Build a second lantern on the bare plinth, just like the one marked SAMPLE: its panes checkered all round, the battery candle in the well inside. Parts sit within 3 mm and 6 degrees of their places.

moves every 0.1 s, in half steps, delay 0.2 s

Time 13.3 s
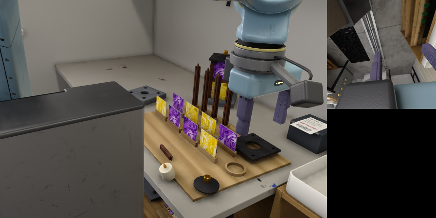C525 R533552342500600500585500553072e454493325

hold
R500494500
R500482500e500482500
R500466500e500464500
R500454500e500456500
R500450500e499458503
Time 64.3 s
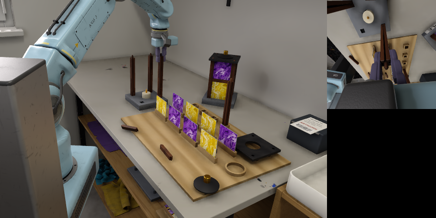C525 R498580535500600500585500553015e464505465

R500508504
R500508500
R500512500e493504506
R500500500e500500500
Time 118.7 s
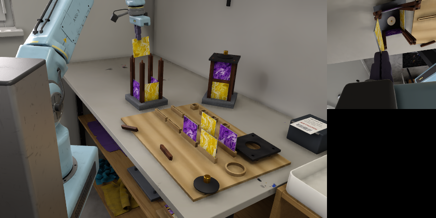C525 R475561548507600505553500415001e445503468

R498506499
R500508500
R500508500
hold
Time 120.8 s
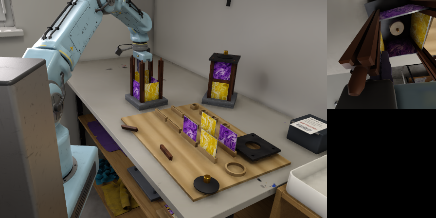C525 R476598548499600500552500415001e450517477

R500508500
hold
hold
R500500500500498500510
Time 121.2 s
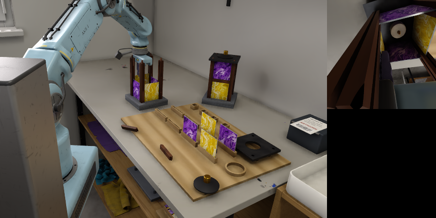C525 R476601549499600500552500415001e450518478

hold
hold
hold
hold
hold
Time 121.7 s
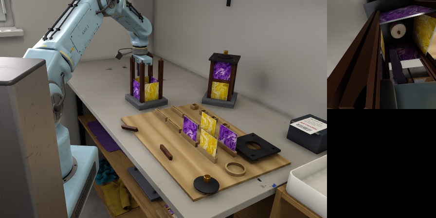C525 R476601549499600500553500415016e450518478

R499482502500500500508
R498460504
R499440502
R502434494
R521446466500488500500
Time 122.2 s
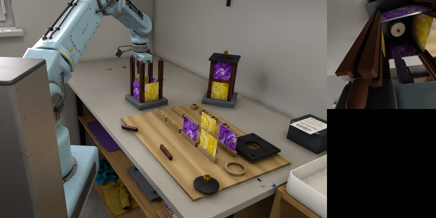C525 R476595549499600500553500415024e450515476

R541464435500476500500
R554480417500470500500
R557490409500466500500
R559494406498464499500
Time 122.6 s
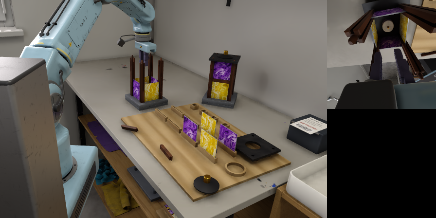C525 R482584539499600500563501422024e454503467

R558494407498466499500
R558494407500466500500
R559494406500466500500
R555498404500466500500
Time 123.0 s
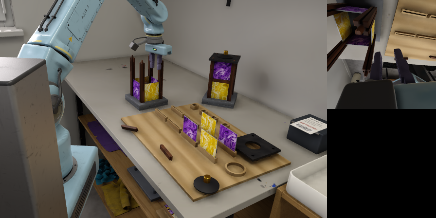C525 R495583519499600500581500442024e461493454

R547504403498464499500
R537514400498464499500
R525524397500462500500
R510534397500464500500
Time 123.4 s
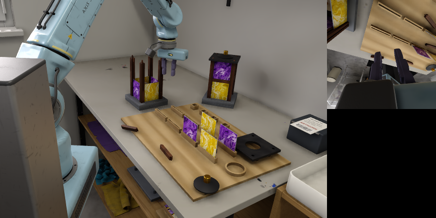C525 R507583497500600500594500466024e467486441

R500542400500466500500
R495546402500466500500
R493546401500466500500
R493548401500466500500
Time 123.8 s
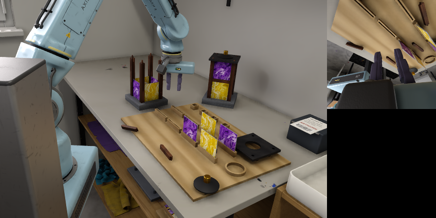C525 R508592475499600500600501493024e471482430

R493548401500466500500
R493548401500466500500
R491548400498466499500
R492546409498468499500
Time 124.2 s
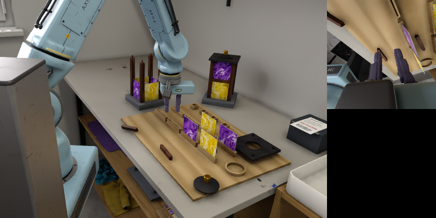C525 R507602453499600500598500520024e478481422

R493544421500472500500
R496540448500482500500
R499534478500492500500
R500520496
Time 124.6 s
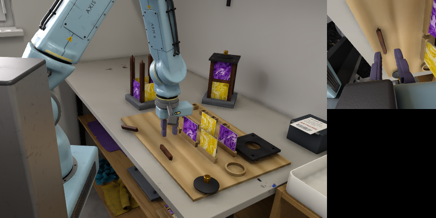C525 R505612434500600500591500541024e486485417

hold
hold
hold
R503518499
